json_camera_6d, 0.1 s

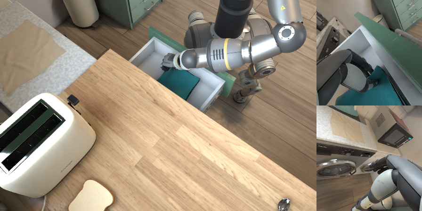R -137 -586 931, 3 43 90, -100 10 -1, 81, tips 13 -10 103, 18 89 104, 3 89 105, -11 90 102, -24 88 86. L 61 -168 1082, 5 36 93, 77 58 -27, 10, tips 13 -29 104, 17 -51 105, 3 -52 105, -11 -50 102, -23 -51 92. Camera 1696, -4 -43 -90
{"right": {"position": [-0.137, -0.586, 0.931], "rotation": [0.094, 0.896, -0.435, -0.995, 0.098, -0.013], "gripper": 0.081, "thumb": [0.013, -0.010, 0.103], "index": [0.018, 0.089, 0.104], "middle": [0.003, 0.089, 0.105], "ring": [-0.011, 0.090, 0.102], "little": [-0.024, 0.088, 0.086]}, "left": {"position": [0.061, -0.168, 1.082], "rotation": [0.632, -0.733, 0.250, 0.773, 0.576, -0.265], "gripper": 0.010, "thumb": [0.013, -0.029, 0.104], "index": [0.017, -0.051, 0.105], "middle": [0.003, -0.052, 0.105], "ring": [-0.011, -0.050, 0.102], "little": [-0.023, -0.051, 0.092]}}

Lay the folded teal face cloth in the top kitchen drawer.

{"right": {"position": [-0.137, -0.586, 0.932], "rotation": [0.094, 0.896, -0.435, -0.995, 0.098, -0.013], "gripper": 0.081, "thumb": [0.013, -0.010, 0.103], "index": [0.018, 0.089, 0.104], "middle": [0.003, 0.089, 0.105], "ring": [-0.011, 0.090, 0.102], "little": [-0.024, 0.088, 0.086]}, "left": {"position": [0.059, -0.170, 1.084], "rotation": [0.633, -0.732, 0.250, 0.772, 0.577, -0.266], "gripper": 0.015, "thumb": [0.013, -0.026, 0.104], "index": [0.017, -0.053, 0.105], "middle": [0.003, -0.053, 0.105], "ring": [-0.011, -0.054, 0.102], "little": [-0.023, -0.055, 0.092]}}
